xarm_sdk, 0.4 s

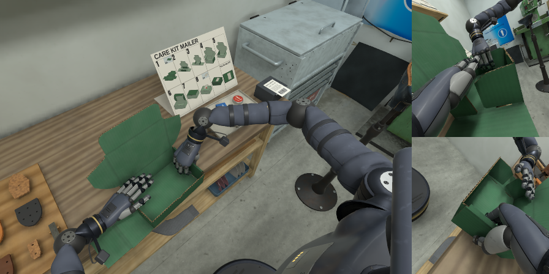R 540 -100 843, 1 -6 -100, -14 99 -7, 3, tips 16 38 124, 19 56 124, 4 56 123, -12 54 121, -27 61 109. L 540 114 845, -8 -61 -79, -26 78 -57, 30, tips 56 -103 74, 27 -143 97, 4 -153 102, -17 -145 98, -40 -123 85. Base. Camera 205 178 1578, 44 -46 -78, -69 -72 4
right.set_servo_cartesian([540.5, -100.2, 842.6, -176.3, 0.2, -171.7])
right.set_gripper_position(27)
right.move_thumb(15.6, 37.7, 123.6)
right.move_index(19.3, 56.0, 123.9)
right.move_middle(3.7, 55.6, 123.4)
right.move_ring(-12.1, 54.0, 120.7)
right.move_little(-27.3, 61.2, 108.7)
left.set_servo_cartesian([540.3, 113.8, 844.5, -144.0, -13.0, -170.6])
left.set_gripper_position(263)
left.move_thumb(55.9, -103.4, 74.1)
left.move_index(26.8, -143.4, 96.9)
left.move_middle(4.1, -152.9, 102.4)
left.move_ring(-17.4, -144.8, 97.7)
left.move_little(-40.0, -122.7, 85.2)
base.move(0.0, 0.0, 0.0)

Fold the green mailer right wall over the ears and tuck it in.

right.set_servo_cartesian([539.1, -99.1, 842.4, -175.9, -0.2, -175.8])
right.set_gripper_position(0)
right.move_thumb(16.1, 69.0, 107.6)
right.move_index(19.7, 38.3, 115.4)
right.move_middle(4.7, 50.1, 120.8)
right.move_ring(-11.5, 50.1, 119.2)
left.set_servo_cartesian([540.4, 113.8, 844.4, -144.0, -13.0, -170.6])
left.set_gripper_position(261)
left.move_thumb(56.7, -103.5, 74.2)
left.move_index(26.9, -143.5, 96.9)
left.move_middle(4.0, -153.0, 102.2)
left.move_ring(-17.4, -145.0, 97.5)
left.move_little(-40.1, -122.4, 85.5)
